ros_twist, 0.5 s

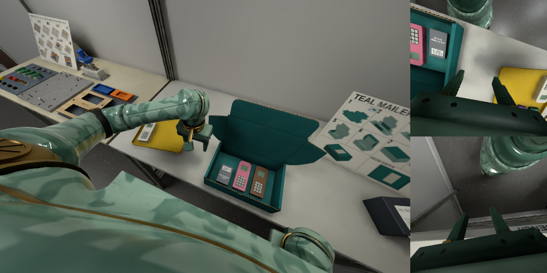R 184 -213 852, 9 -14 -99, 2 99 -14, 50. L 351 175 980, 1 0 -100, -6 100 0, 64. Base. Head 24 55. Camera 107 29 1444, 52 23 -82, 40 -91 0

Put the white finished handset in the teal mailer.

right_twist: {linear: {x: 0.000, y: 0.000, z: 0.000}, angular: {x: 0.00, y: 0.00, z: 0.00}}
right_gripper: {position: 0.050}
left_twist: {linear: {x: 0.013, y: 0.268, z: -0.015}, angular: {x: 0.00, y: 0.09, z: 0.08}}
left_gripper: {position: 0.064}
cmd_vel: {linear: {x: 0.000, y: 0.000}, angular: {z: 0.000}}
head: {pan: 0.00, tilt: 0.00}
